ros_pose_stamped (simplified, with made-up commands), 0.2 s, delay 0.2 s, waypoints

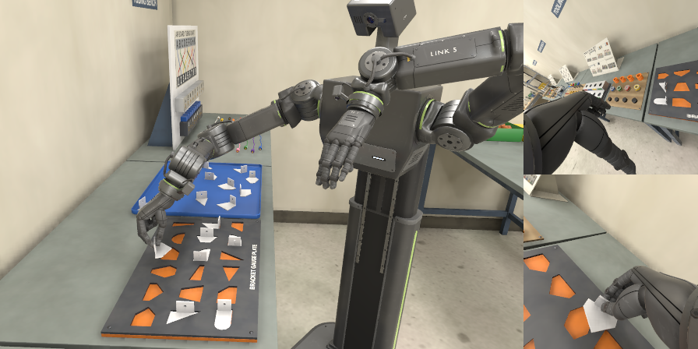R 598 -269 83, 7 21 -98, 82 -56 -6, 0, tips 13 34 104, 20 45 105, 6 44 106, -9 36 47, -18 35 43. L 460 116 324, 0 0 -100, -100 0 0, 81, tips 13 10 103, 18 -89 104, 3 -90 105, -11 -90 102, -24 -88 86. Base. Camera 1067 445 571, -72 -60 -35, -65 76 4
right_pose: {position: {x: 0.5975, y: -0.2687, z: 0.0833}, orientation: {x: -0.881, y: -0.460, z: -0.081, w: 0.076}}
right_gripper: {position: 0.0000}
right_thumb: {thumb_x: 0.0127, thumb_y: 0.0337, thumb_z: 0.1044}
right_index: {index_x: 0.0197, index_y: 0.0448, index_z: 0.1048}
right_middle: {middle_x: 0.0056, middle_y: 0.0443, middle_z: 0.1056}
right_ring: {ring_x: -0.0088, ring_y: 0.0357, ring_z: 0.0473}
right_little: {little_x: -0.0183, little_y: 0.0350, little_z: 0.0430}
left_pose: {position: {x: 0.4595, y: 0.1164, z: 0.3240}, orientation: {x: 0.708, y: -0.706, z: -0.001, w: 0.000}}
left_gripper: {position: 0.0806}
left_thumb: {thumb_x: 0.0126, thumb_y: 0.0103, thumb_z: 0.1033}
left_index: {index_x: 0.0177, index_y: -0.0890, index_z: 0.1043}
left_middle: {middle_x: 0.0033, middle_y: -0.0895, middle_z: 0.1052}
left_ring: {ring_x: -0.0105, ring_y: -0.0901, ring_z: 0.1021}
left_little: {little_x: -0.0237, little_y: -0.0879, little_z: 0.0857}
base: {forward: 0.0000, left: 0.0000, turn_left: 0.000}

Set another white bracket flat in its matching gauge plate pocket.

right_pose: {position: {x: 0.6591, y: -0.2118, z: 0.0746}, orientation: {x: -0.942, y: -0.319, z: -0.090, w: 0.054}}
right_thumb: {thumb_x: 0.0138, thumb_y: 0.0476, thumb_z: 0.0992}
right_index: {index_x: 0.0182, index_y: 0.0382, index_z: 0.1020}
right_middle: {middle_x: 0.0049, middle_y: 0.0380, middle_z: 0.1025}
right_ring: {ring_x: -0.0080, ring_y: 0.0350, ring_z: 0.0479}
right_little: {little_x: -0.0177, little_y: 0.0341, little_z: 0.0429}
left_pose: {position: {x: 0.4596, y: 0.1171, z: 0.3240}, orientation: {x: 0.708, y: -0.706, z: 0.000, w: 0.001}}
base: {forward: 0.0003, left: 0.0001, turn_left: -0.001}
